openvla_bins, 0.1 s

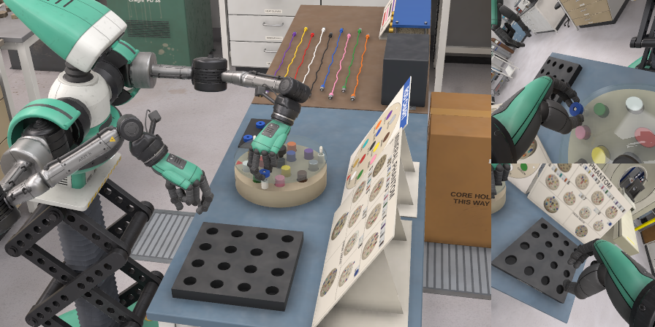R -121 91 1523, 5 86 51, 98 5 -19, 31, tips 15 24 124, 23 70 125, 6 70 125, -10 40 66, -22 39 59. L 48 21 1789, 5 86 51, 69 -40 60, 22, tips 17 -27 124, 24 -64 125, 6 -64 125, -9 -41 57, -21 -41 52. Base. Camera 1039, -5 -85 -52

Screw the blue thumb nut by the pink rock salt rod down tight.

128 128 128 128 128 128 80 128 128 128 128 128 128 128 128 128 128 128 128 128 128 128 128 128 129 126 96 108 61 128 129 128 128 127 128 128 126 128 128 128 128 128 128 128 128 128 128
